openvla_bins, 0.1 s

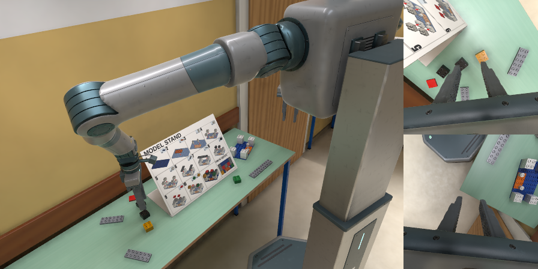R 431 -78 1301, 8 85 52, -89 -17 41, 39. L -230 262 1033, 12 84 52, 18 50 -85, 45. Base. Camera 853, -8 -85 -52

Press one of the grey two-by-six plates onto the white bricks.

128 128 128 128 128 128 77 109 132 133 128 130 130 91 128 128 128
